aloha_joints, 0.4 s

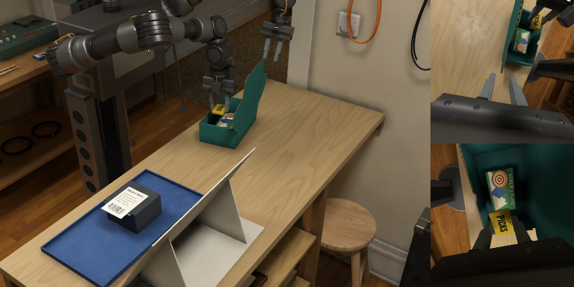R joints 115 -6 -108 88 -70 26 78, 491 33 975, 0 -1 -100, 96 28 0, 41. L joints 132 38 -127 92 -61 46 -109, 549 275 1087, -3 -35 -93, -98 -19 10, 30. Torso joints 676. Base. Camera 1380 -1245 1879, -48 67 -56, 82 57 -1
[2.310, 0.659, -2.222, 1.601, -1.064, 0.804, -1.910, 0.27, 2.012, -0.109, -1.892, 1.529, -1.225, 0.456, 1.361, 0.38, 0.676, 0.000, 0.000, 0.000]

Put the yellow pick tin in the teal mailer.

[2.310, 0.660, -2.221, 1.603, -1.063, 0.803, -1.909, 0.27, 1.910, -0.190, -1.921, 1.443, -1.200, 0.382, 1.452, 0.35, 0.676, 0.000, 0.000, 0.000]
